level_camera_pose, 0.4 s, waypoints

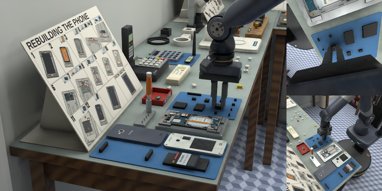R 210 516 1151, 0 100 0, -94 0 35, 15. Base. Camera 537, -1 39 92, 100 2 0
R552629538500600500406500535015 B500500500

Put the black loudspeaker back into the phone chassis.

R551623531500600500406500535009
